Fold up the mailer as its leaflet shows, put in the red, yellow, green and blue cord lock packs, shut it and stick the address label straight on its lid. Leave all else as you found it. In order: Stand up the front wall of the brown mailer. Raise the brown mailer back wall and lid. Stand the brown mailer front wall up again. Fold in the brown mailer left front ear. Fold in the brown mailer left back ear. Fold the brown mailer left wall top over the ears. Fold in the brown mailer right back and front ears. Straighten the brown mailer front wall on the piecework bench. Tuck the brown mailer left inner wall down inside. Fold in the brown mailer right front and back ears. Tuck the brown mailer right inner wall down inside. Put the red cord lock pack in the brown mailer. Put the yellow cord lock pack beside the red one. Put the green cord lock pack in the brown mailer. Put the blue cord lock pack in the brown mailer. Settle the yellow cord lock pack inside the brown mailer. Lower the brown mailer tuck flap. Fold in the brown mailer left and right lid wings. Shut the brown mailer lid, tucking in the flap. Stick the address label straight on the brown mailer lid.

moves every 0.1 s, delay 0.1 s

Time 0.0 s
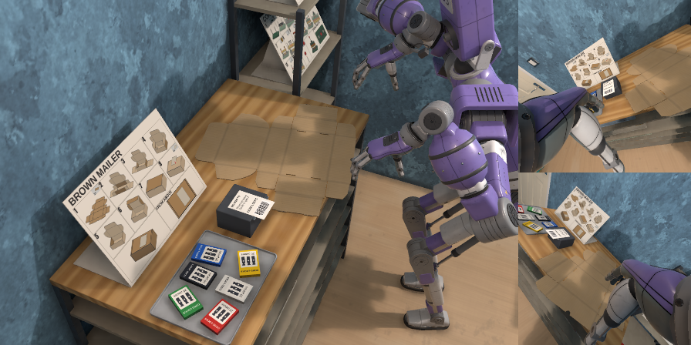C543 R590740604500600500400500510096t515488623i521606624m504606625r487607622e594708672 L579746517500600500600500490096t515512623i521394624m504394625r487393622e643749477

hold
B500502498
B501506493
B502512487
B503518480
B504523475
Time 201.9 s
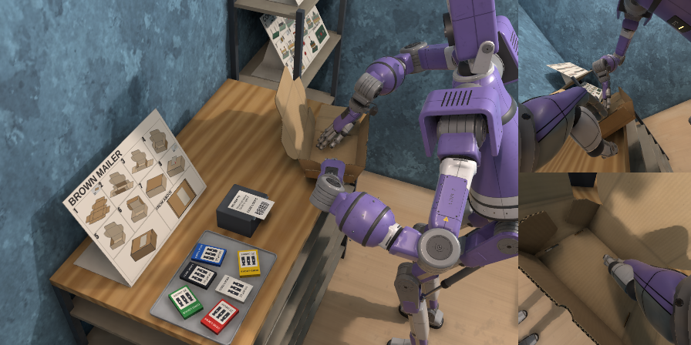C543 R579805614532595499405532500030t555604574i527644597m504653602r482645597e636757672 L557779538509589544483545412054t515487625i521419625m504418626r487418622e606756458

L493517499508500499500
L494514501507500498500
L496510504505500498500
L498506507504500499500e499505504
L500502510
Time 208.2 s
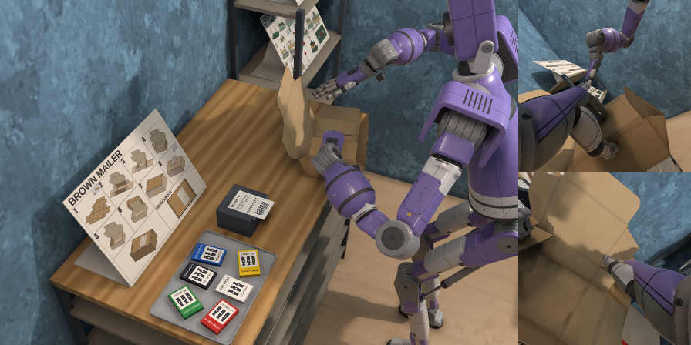C543 R575782642500600499402500519030t555604574i527644597m505653602r482645597e657744685 L562788583508588546483547413054t515488625i521419625m504419625r487418622e590771479

R500501500 Lm500506500
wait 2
Ri500501499
Rt510495502i499499500 Lm500505500
Rt528471514i497495505m500497502r501498502
Rt526437530i496491507m500487506r502494504
Rt496409538i496490507m499481505r504493504
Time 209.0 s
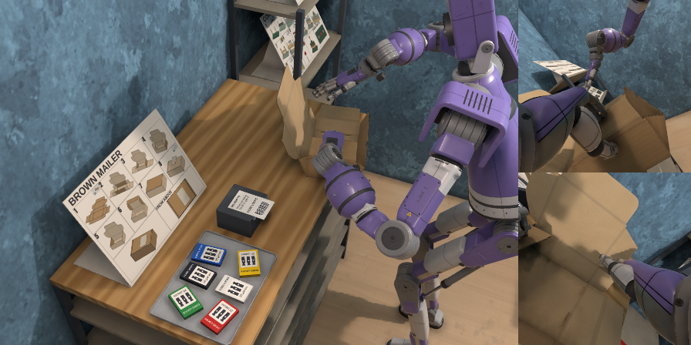C543 R575783642499600500402500519037t568595578i526642598m505652603r483645598e658744685 L562788583508588546483547413054t515488625i521419625m504419625r487418622e590771479

Rt451400524i497491506m499483502r504489504
Rt438424503i498495503
Rt453457490
Rt478482490 Lm500505500
Rt492493494
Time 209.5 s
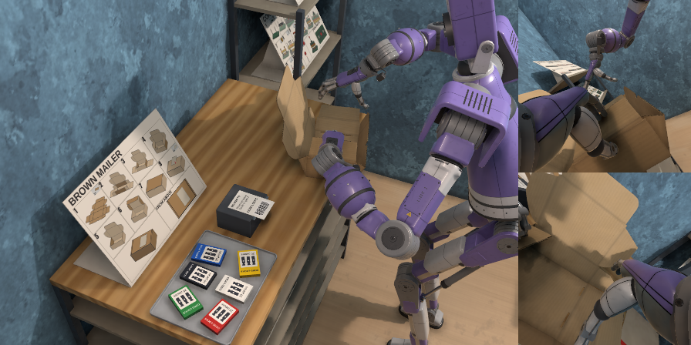C543 R575783642499600500402499519096t529475614i521630607m504630608r487631604e658744685 L562788583508588546483547413054t515488625i521419625m504419625r487418622e590771479

Rt499498499i502496505m501496506r498496506 Lm500504500
Rt502503505i502494506r499495507
Rt501504505i501488507m501499504r499483509
Rt500504504i500485508m500503501r500483508 Lm500504499
Ri499486507m500505500r501482507
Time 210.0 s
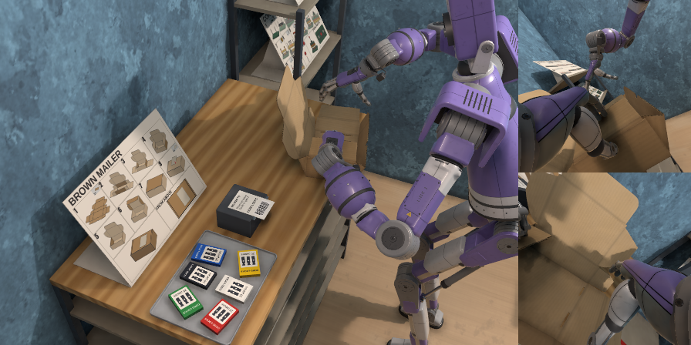C543 R575783642499600500402500519096t518466611i523625612m504627614r486627610e658744685 L562788583508588546483547413054t515488625i521419625m504419626r487418622e590771479

Rt500501501i499488505m500505499r501484505
Ri499487505m500506499r501484504
Ri500487504m500506498r501486503
Ri500488504m500506498 Lm500504500
Ri500491502m500506497
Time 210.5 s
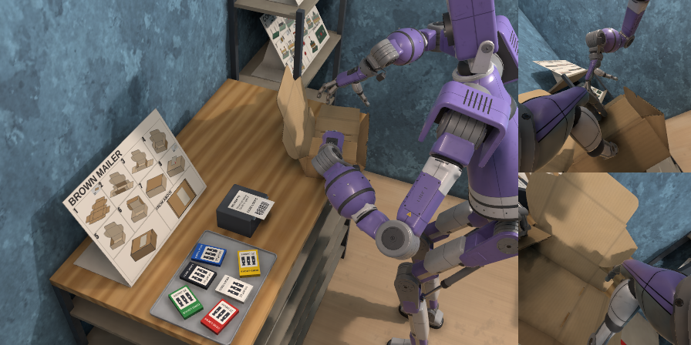C543 R575783642499600500402500519096t517469614i521600623m505637612r487595621e658744685 L562788583508589546483547413054t515488625i521419625m504419625r487418622e590771479

Rm500506497
Rm500505497
Rm500505497
Rm500505496
R498504502500500498500m500505496
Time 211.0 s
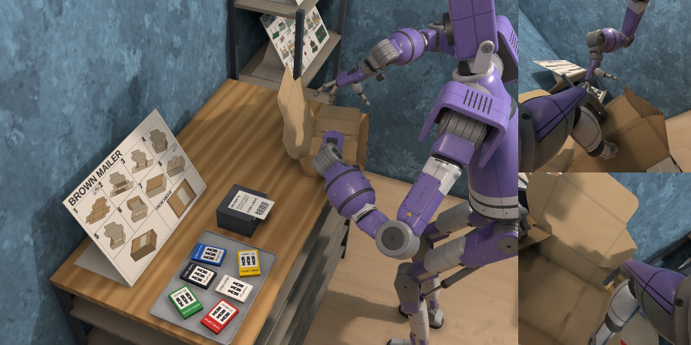C543 R575783642499600500402500519096t517469614i521591625m505648607r488591621e658744685 L562788583508589546483546413054t515488625i521419625m504419625r487418622e590771479

R496509504499500495500m500505496e494499500
R494511504499500495500
R493510504500500496500
R492509504500500496500
R491508504500500497500 Lm500504501
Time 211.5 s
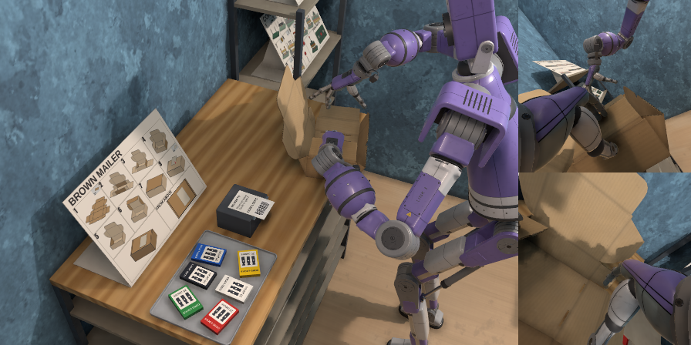C543 R572787644507600499402507519096t517469614i521591625m505653602r488591621e655745684 L562788583508589546483546413054t515488625i521419625m504419625r487418622e590771479

R490509503500500498500
R490509502
R490509501 L500501499
R491510502 L500500499
R494507501500500500500
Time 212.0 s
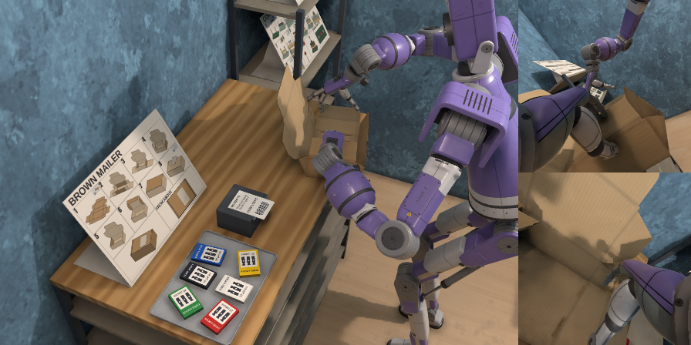C543 R567792645510599499402510519096t517469614i521591625m505653602r488591621e650747682 L562788582508589546483546413054t515488625i521419625m504419626r487418622e590771479

R498503500 Lm501503499
hold
Lm501502499
hold
R502499499499500499500
R505499498 Lm500501500
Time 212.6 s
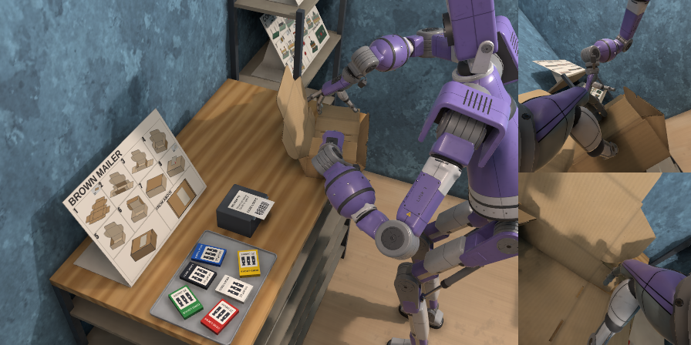C543 R566794645510599499402510519096t517469614i521591625m505653602r488591621e649748682 L562788582508589545483546413053t515488625i521419625m505420625r487418622e589771479

R507500499500500499500
R508500499 L500500500m499500500
R507500498500500499500
R505500499
R505500499
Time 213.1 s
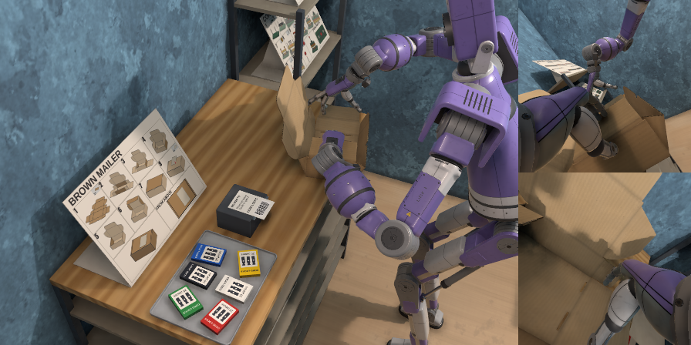C543 R570793644512599498403512519096t517469614i521591625m505653602r488591621e651748682 L562788582508589545483546413053t515488625i521419625m504420625r487418622e589771479

R506500499 Lm500499500
R506500499
R506500499
R506500498 Lm500499501
R506500498
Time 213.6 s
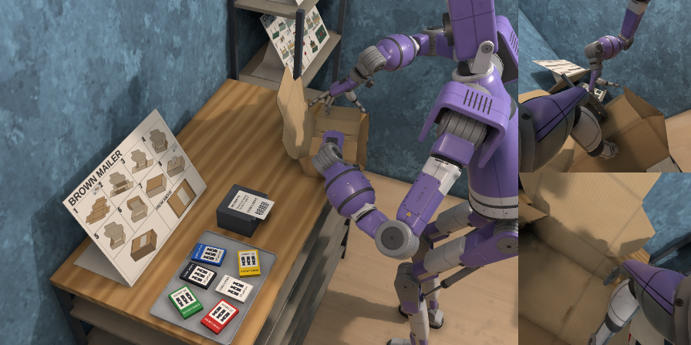C543 R573793644512599498403512519096t517469614i521591625m505653602r488591621e653747683 L562788582508589545483546413053t515488625i521419625m504419625r487418622e589770479

R507500499 Lm500499501
R507500499 L500501500
R504500499
Lm500499500
hold
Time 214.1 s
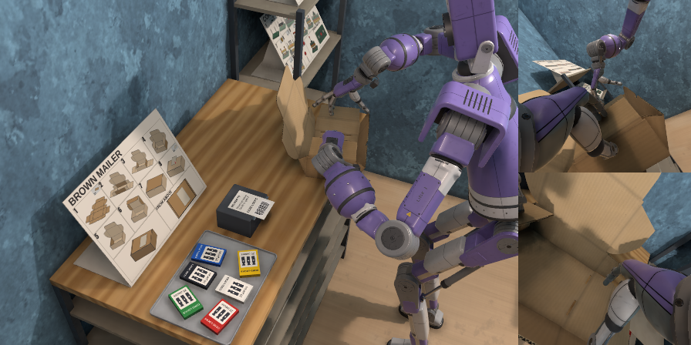C543 R576793643512599498403512519096t517469614i521591625m505653602r488591621e656747683 L562788582508589545483546413054t515488625i521419625m504419625r487418622e589770479

hold
R496500501
R492499501
R490499501500500499500
R490499502
R491499502
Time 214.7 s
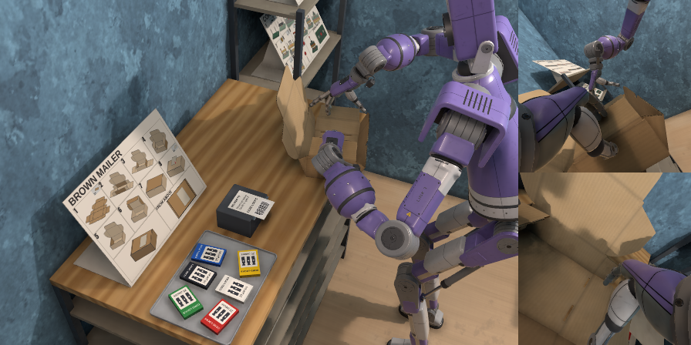C543 R573793643513599498403513519096t517469614i521591625m505653602r488591621e653747683 L562788582508589545483546413054t515488625i521419625m504419625r487418622e589770479

R491499501500500499500 Lm500499501
R493502502e493498499
R495506502499500499500
R495507502
R495506501500500499500
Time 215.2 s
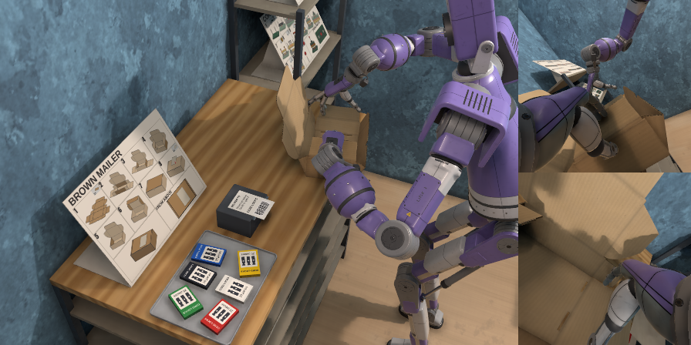C543 R569794644515599497403515519096t517469614i521591625m505653602r488591621e650747682 L562788582508589545483546413054t515488625i521419625m504418626r487418622e589770479

R499504500
R504501499
R507500499
R506500499
R505500499 Lm500500499
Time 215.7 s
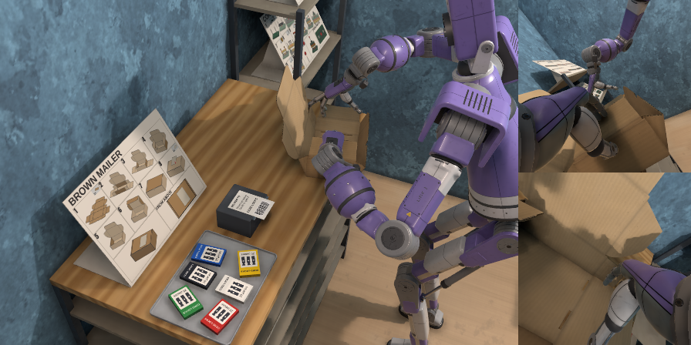C543 R570795644515599497403516519096t517469614i521591625m505654602r488591621e650748682 L562788582508589545483546413054t515488625i521419625m504418626r487418622e589770479

R505499499
R505499499m500498501 Lm500501500
R505499499m500499500
R505499499m500498501
R505500499m500499502
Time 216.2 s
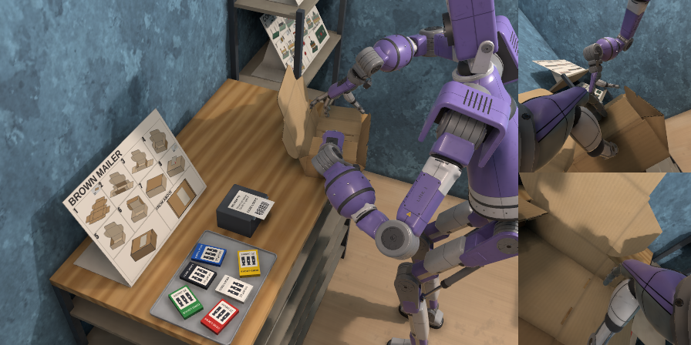C543 R572795644515599497403516519096t517469614i521591625m504653601r488591621e652747682 L562788582508589545483546413054t515488625i521419625m504418625r487418622e589770479

R506500498m501498503
R506500498m501496505
R506500498m502496505
R506500499m502495506
R504500500m502496505
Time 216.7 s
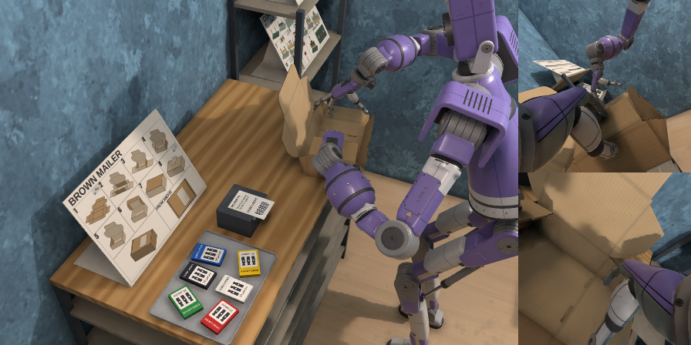C543 R576795643515599497403515519096t517469614i521591625m504652603r488591621e654747683 L562788582508589545483546413054t515488625i521419625m504419625r487418622e589770479

Rm501498503
Rm501500500
Rm500502497 Lm499500501
Rm500506492
Rm499506492 L499500499
